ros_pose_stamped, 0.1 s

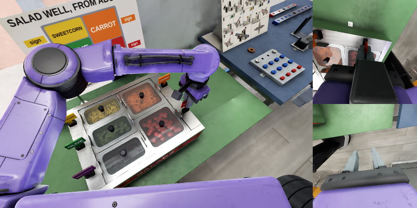R 338 -471 1063, 0 0 -100, 50 -87 0, 40. L 411 -149 956, 0 0 -100, -88 -47 0, 8. Base. Head -4 58. Camera 119 -5 1429, 53 -4 -85, -7 -100 0
right_pose: {position: {x: 0.3381, y: -0.4712, z: 1.0626}, orientation: {x: -0.966, y: -0.259, z: -0.001, w: 0.001}}
right_gripper: {position: 0.0396}
left_pose: {position: {x: 0.4112, y: -0.1491, z: 0.9561}, orientation: {x: -0.857, y: 0.516, z: 0.000, w: 0.001}}
left_gripper: {position: 0.0085}
base: {forward: 0.0000, left: 0.0000, turn_left: 0.000}
head: {pan: -0.071, tilt: 1.012}

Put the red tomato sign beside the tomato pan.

right_pose: {position: {x: 0.3380, y: -0.4710, z: 1.0627}, orientation: {x: -0.966, y: -0.259, z: -0.001, w: 0.000}}
left_pose: {position: {x: 0.4107, y: -0.1494, z: 0.9489}, orientation: {x: -0.857, y: 0.516, z: 0.000, w: 0.001}}
left_gripper: {position: 0.0005}
base: {forward: 0.0000, left: 0.0000, turn_left: -0.001}
head: {pan: -0.071, tilt: 1.010}
